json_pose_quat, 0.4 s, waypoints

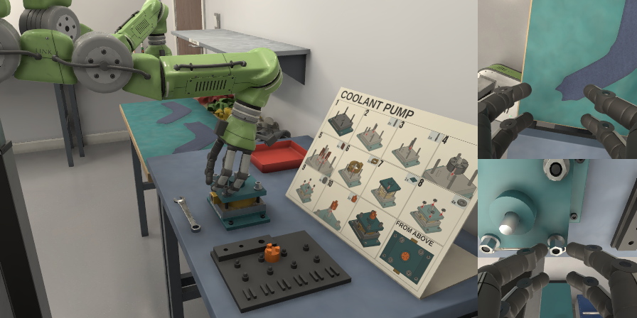R 438 -104 99, -36 -9 -93, 24 -97 0, 19, tips 18 -17 147, 18 17 146, -18 18 147, -18 -18 146. L 296 560 172, 0 0 -100, 92 39 0, 55, tips 19 35 146, 18 -36 146, -18 -35 147, -18 35 146. Base. Camera 369 -899 481, 13 92 -38, 99 -14 -1
{"right": {"position": [0.438, -0.104, 0.099], "rotation": [0.024, 0.974, 0.119, -0.190], "gripper": 0.019, "thumb": [0.018, -0.017, 0.147], "index": [0.018, 0.017, 0.146], "middle": [-0.018, 0.018, 0.147], "ring": [-0.018, -0.018, 0.146]}, "left": {"position": [0.296, 0.560, 0.172], "rotation": [0.000, -0.554, -0.833, 0.000], "gripper": 0.055, "thumb": [0.019, 0.035, 0.146], "index": [0.018, -0.036, 0.146], "middle": [-0.018, -0.035, 0.147], "ring": [-0.018, 0.035, 0.146]}, "base": [0.000, 0.000, 0.000]}

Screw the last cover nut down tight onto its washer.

{"right": {"position": [0.438, -0.107, 0.099], "rotation": [0.044, 0.957, 0.218, -0.187], "middle": [-0.018, 0.017, 0.147], "ring": [-0.018, -0.017, 0.146]}}
